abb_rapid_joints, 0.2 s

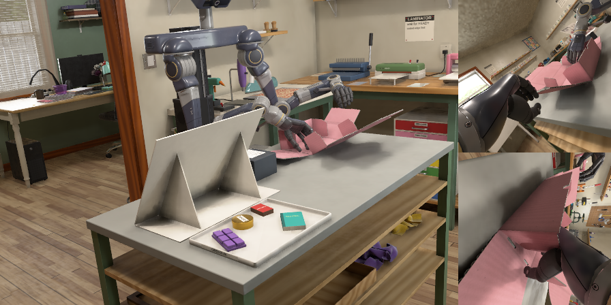R joints -8 18 -16 94 23 -65 -81, 522 15 870, 65 -5 -76, 0 100 -7, 43, tips 15 14 124, 19 67 124, 4 76 125, -12 69 122, -27 71 109. L joints 67 30 -12 75 87 -102 -84, 444 404 951, 52 -43 -74, -47 59 -66, 13, tips 16 -38 121, 21 -65 124, 4 -68 124, -13 -73 122, -28 -75 109. Torso joints 587. Base. Camera 1661 -1440 1385, -71 65 -27, 69 72 -9
T_ROB_R: MoveAbsJ [-8.1,17.9,-16.0,94.4,23.4,-65.2,-80.8], vmax, fine, tool0;
T_ROB_R: g_MoveTo 42.6;
T_ROB_R: Set_thumb [14.9,14.1,124.1];
T_ROB_R: Set_index [19.3,67.4,124.3];
T_ROB_R: Set_middle [4.2,76.0,125.5];
T_ROB_R: Set_ring [-12.5,68.9,121.6];
T_ROB_R: Set_little [-27.4,71.4,109.1];
T_ROB_L: MoveAbsJ [66.9,30.1,-12.0,74.9,87.5,-102.3,-83.6], vmax, fine, tool0;
T_ROB_L: g_MoveTo 12.9;
T_ROB_L: Set_thumb [16.2,-38.3,120.6];
T_ROB_L: Set_index [20.5,-64.8,123.7];
T_ROB_L: Set_middle [4.1,-67.6,123.8];
T_ROB_L: Set_ring [-12.6,-73.0,121.9];
T_ROB_L: Set_little [-27.7,-74.9,109.3];
Set_torso [587.2];
Set_base [0.0,0.0,0.0];

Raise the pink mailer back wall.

T_ROB_R: MoveAbsJ [-8.1,17.6,-16.2,93.4,23.1,-64.9,-81.1], vmax, fine, tool0;
T_ROB_R: g_MoveTo 44.6;
T_ROB_R: Set_thumb [14.6,14.4,124.2];
T_ROB_R: Set_index [21.0,71.8,125.6];
T_ROB_R: Set_middle [4.2,75.7,124.8];
T_ROB_R: Set_ring [-12.5,68.8,121.6];
T_ROB_R: Set_little [-27.4,71.2,109.1];
T_ROB_L: MoveAbsJ [68.2,29.8,-15.4,91.7,80.6,-98.3,-62.0], vmax, fine, tool0;
T_ROB_L: g_MoveTo 34.4;
T_ROB_L: Set_thumb [15.2,-23.3,124.7];
T_ROB_L: Set_index [20.5,-69.8,125.7];
T_ROB_L: Set_middle [4.1,-70.6,125.8];
T_ROB_L: Set_ring [-12.6,-71.0,121.9];
T_ROB_L: Set_little [-27.7,-72.9,109.3];
Set_base [0.0,0.1,0.0];
